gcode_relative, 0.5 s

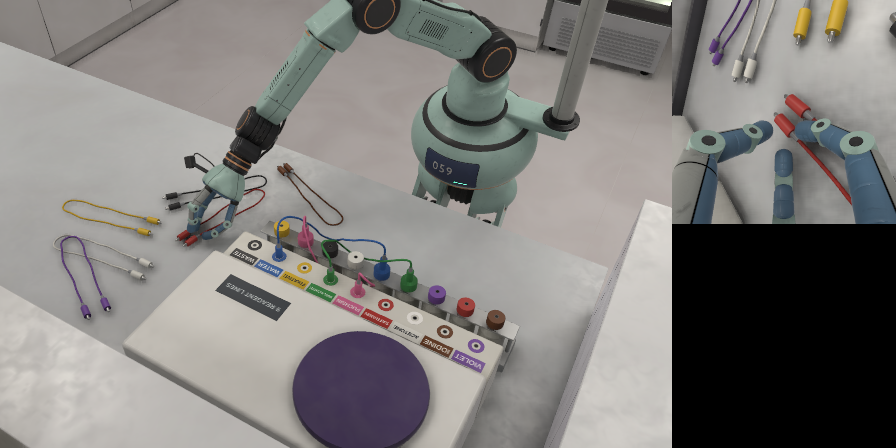R 642 -360 29, 73 -17 -66, -65 14 -75, 24, tips 0 -20 147, 17 10 146, -18 10 147. Base. Camera 1360 392 1027, -62 -35 -70, -50 86 1

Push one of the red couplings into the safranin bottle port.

G91 G1 X5.0 Y-0.6 Z-9.3 A-0.1 B-0.5 C-0.5 S24.5
